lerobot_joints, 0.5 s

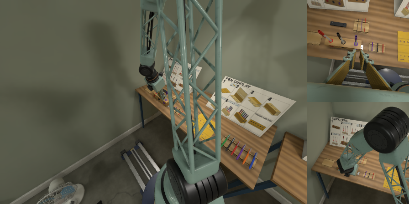R joints 20 23 134 -63 27 128, 518 -324 134, 1 -43 -90, -100 0 -1, 16. Torso joints 7. Camera 44 158 684, 58 -47 -67, -63 -78 0
{"j1.pos": 20.3, "j2.pos": 23.0, "j3.pos": 134.4, "j4.pos": -63.0, "j5.pos": 26.7, "j6.pos": 128.0, "grip.pos": 9, "t1.pos": 7.4}

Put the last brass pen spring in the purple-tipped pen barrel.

{"j1.pos": 20.6, "j2.pos": 28.7, "j3.pos": 140.2, "j4.pos": -85.6, "j5.pos": 23.3, "j6.pos": 152.8, "grip.pos": 9, "t1.pos": 7.4}
